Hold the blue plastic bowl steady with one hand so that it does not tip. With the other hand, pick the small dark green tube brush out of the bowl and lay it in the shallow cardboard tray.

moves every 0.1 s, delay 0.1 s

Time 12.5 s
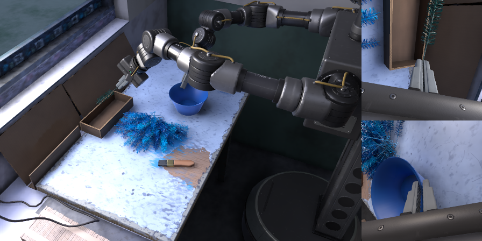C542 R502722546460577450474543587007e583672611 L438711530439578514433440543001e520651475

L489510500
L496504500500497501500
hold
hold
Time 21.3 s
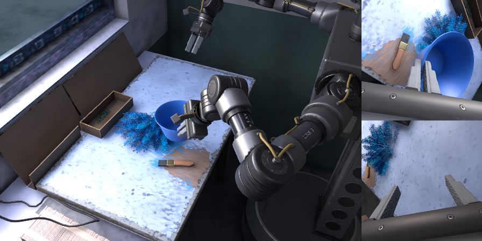C542 R510699578459577450474543587085e596658629 L500698452457584534487457589006e548649372

L496503441499489500500
L496505441500489500500
L497507441500489500500
L497510442500490500500
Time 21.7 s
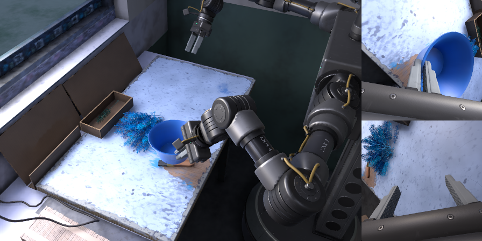C542 R510699578459577450474543587085e596658629 L499699428453584527474458587006e563655361

L497516445500490500500e534514486
L498524450500489500500
L499532461500489501500
L501537472500489501500
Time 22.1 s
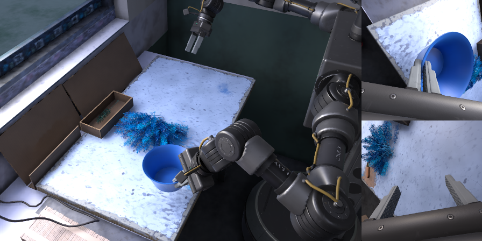C542 R510699578459577450474542587085e596658629 L498705406450584520462458582006e577660355

L503535485500491500500
L503529494500493500500
L502521500
L501512501
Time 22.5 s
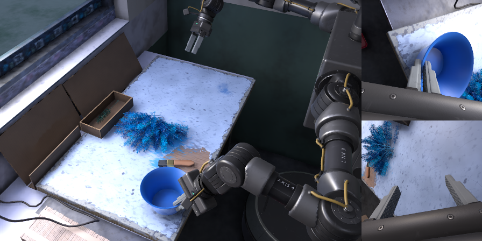C542 R510699578459577450474542587085e596658629 L498719398448584514452458577006e583662353

L501505500
hold
hold
hold
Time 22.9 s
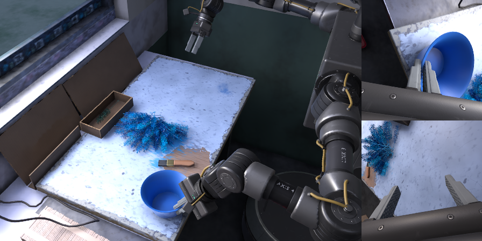C542 R510699578459577450474542587085e596658629 L499722398447584514452457576006e584662353

L500501500499500499522
hold
hold
L500500501500500500500
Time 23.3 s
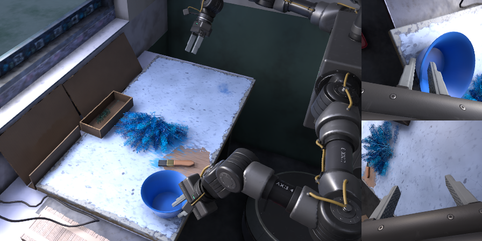C542 R510699578459577450474542587085e596658629 L499722398448584513452458577028e584662353

L501498501
L505491499
L510482497
L516471496
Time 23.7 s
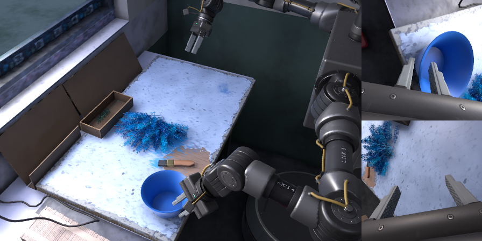C542 R510699578459577450474542587085e596658629 L500720398448584513452458577028e584662353

L520463495500500500529
L522455495e512489496
L521453495500500500540
Re500499501 L517457496500500499540e509478498
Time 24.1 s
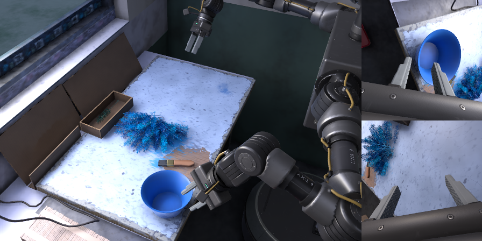C542 R510699578459577450474542587085e596658629 L507705396447584513452457577046e589661351

L513465497500500499532e507480498
L507479498e503484500
L502491500500500500500
hold
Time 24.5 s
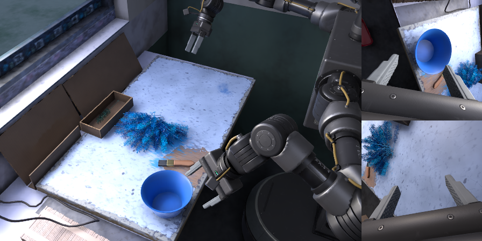C542 R510699578459576450474543587085e596658629 L512693395448584513452458577085e592654351

hold
hold
hold
hold
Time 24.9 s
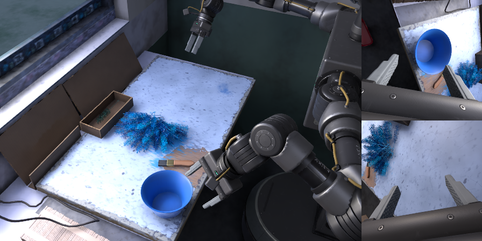C542 R510699578459577450474542587085e596658629 L512693395448584513452458577085e592654351

hold
hold
hold
hold
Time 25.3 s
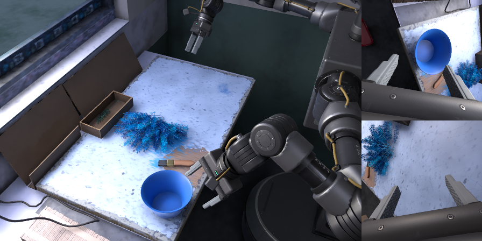C542 R510699578459577450474542587085e596658629 L512693395448584513452458577085e592654351

done
